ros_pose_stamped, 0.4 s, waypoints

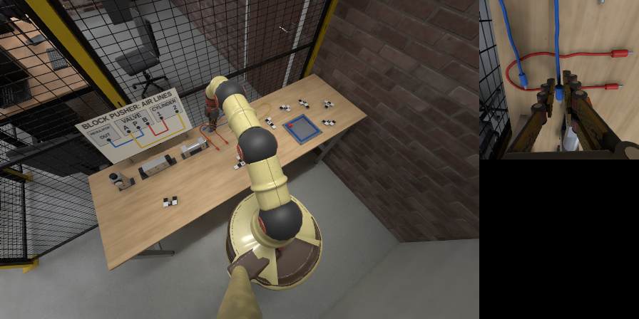R 765 -127 78, -2 17 -99, -99 -10 0, 13. Base. Camera 36 152 1035, 38 -27 -88, -57 -82 0
pose: {position: {x: 0.7649, y: -0.1271, z: 0.0779}, orientation: {x: -0.740, y: 0.667, z: 0.063, w: 0.058}}
gripper: {position: 0.0131}
base: {forward: 0.0000, left: 0.0000, turn_left: 0.000}

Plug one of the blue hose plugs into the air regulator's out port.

pose: {position: {x: 0.7542, y: -0.1577, z: 0.2131}, orientation: {x: -0.739, y: 0.669, z: 0.061, w: 0.057}}
gripper: {position: 0.0063}
base: {forward: 0.0001, left: 0.0000, turn_left: 0.000}
